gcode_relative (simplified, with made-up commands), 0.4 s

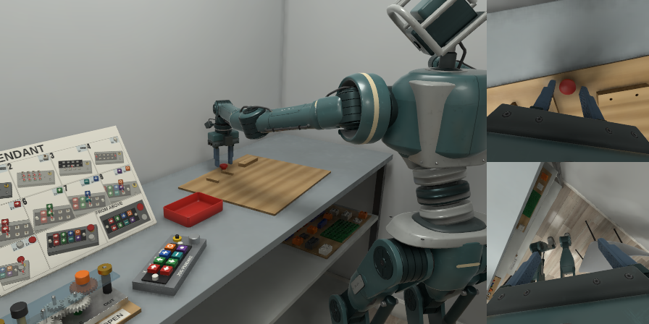R 358 -212 205, 0 0 -100, 0 -100 0, 110. L 559 500 35, 0 0 -100, 36 -93 0, 46. Base. Camera -919 695 549, 93 -17 -33, -18 -98 0

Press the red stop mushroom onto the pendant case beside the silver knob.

T2 G91 G1 X0.3 Y0.6 Z-6.0
